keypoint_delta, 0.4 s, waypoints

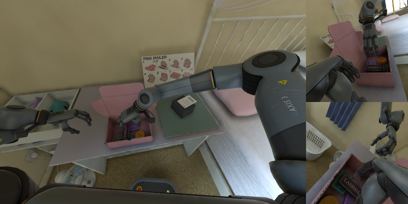R -115 490 270, 1 100 5, -99 1 -16, 63, tips 17 7 124, 27 86 125, 6 87 125, -16 87 121. L -353 466 249, 35 93 -10, -72 20 -67, 46, tips 17 -15 123, 26 -78 125, 6 -78 125, -15 -79 121. Base. Head 3 48. Camera 1362, 0 74 67, 100 0 0

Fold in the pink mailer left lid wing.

R526499506508497503499501502t500500500i500500500m500500500r500500500 L479499510538488486516489517t500501500i500500500m500500500r500500500 B500500500 E501500
